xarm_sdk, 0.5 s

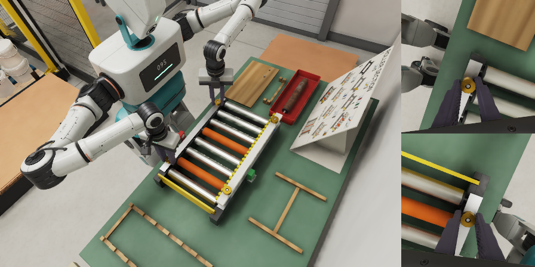R 316 -220 84, 0 0 -100, -97 -24 0, 27. L 309 111 84, -1 0 -100, 86 51 0, 26. Base. Camera 750 -465 885, -41 41 -81, 80 60 -10
right.set_servo_cartesian([315.7, -219.8, 83.8, 180.0, -0.3, -76.2])
right.set_gripper_position(177)
left.set_servo_cartesian([308.7, 110.5, 84.1, -179.8, -0.2, 120.6])
left.set_gripper_position(171)
base.move(0.0, 0.0, 0.0)

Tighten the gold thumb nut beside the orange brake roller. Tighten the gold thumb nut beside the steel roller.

right.set_servo_cartesian([315.5, -218.9, 83.7, 180.2, 0.3, -135.4])
right.set_gripper_position(0)
left.set_servo_cartesian([308.6, 110.5, 84.2, -179.8, -0.2, 61.3])
left.set_gripper_position(0)
base.move(-0.1, 0.0, 0.0)
